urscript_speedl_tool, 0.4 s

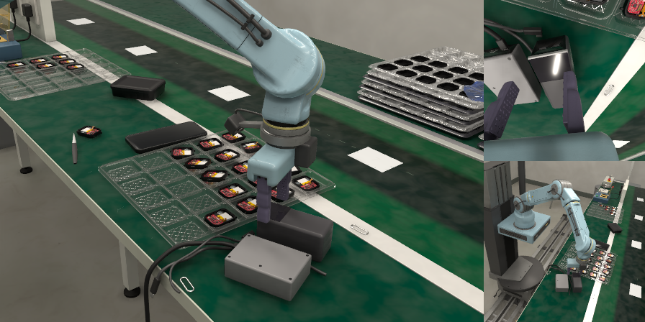R 67 409 676, 0 100 0, 46 0 89, 56. Camera 484, 1 47 88, 100 -2 0

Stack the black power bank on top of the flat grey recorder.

speedl(in_tool([-0.063, 0.026, 0.008, 0.00, 0.00, 0.00]), a=5)
rq_move(57)
